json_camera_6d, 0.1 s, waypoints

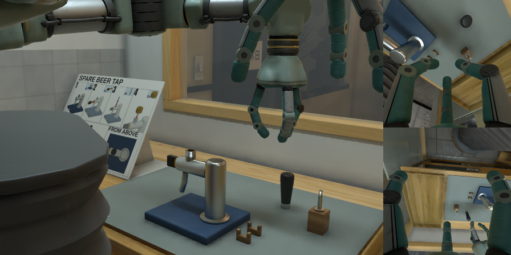R 133 -60 416, -1 98 21, -43 -19 88, 142, tips 0 -82 147, 71 41 147, -71 41 147. L 170 8 770, -1 98 21, 81 -12 57, 34, tips 0 25 147, 22 -13 147, -22 -13 147. Base. Camera 379, 1 -98 -21
{"right": {"position": [0.133, -0.060, 0.416], "rotation": [-0.904, 0.081, -0.420, -0.427, -0.195, 0.883], "gripper": 0.142, "thumb": [0.000, -0.082, 0.147], "index": [0.071, 0.041, 0.147], "middle": [-0.071, 0.041, 0.147]}, "left": {"position": [0.170, 0.008, 0.770], "rotation": [-0.583, -0.177, 0.793, 0.813, -0.119, 0.570], "gripper": 0.034, "thumb": [0.000, 0.025, 0.147], "index": [0.022, -0.013, 0.147], "middle": [-0.022, -0.013, 0.147]}, "base": [0.000, 0.000, 0.000]}

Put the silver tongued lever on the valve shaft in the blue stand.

{"right": {"position": [0.132, -0.061, 0.415], "rotation": [-0.904, 0.085, -0.419, -0.427, -0.197, 0.883], "gripper": 0.142, "thumb": [0.000, -0.082, 0.147], "index": [0.071, 0.041, 0.147], "middle": [-0.071, 0.041, 0.147]}, "left": {"position": [0.169, 0.007, 0.769], "rotation": [-0.581, -0.169, 0.796, 0.814, -0.121, 0.569], "gripper": 0.035, "thumb": [0.000, 0.025, 0.147], "index": [0.022, -0.013, 0.147], "middle": [-0.022, -0.013, 0.147]}, "base": [0.033, 0.018, -0.087]}
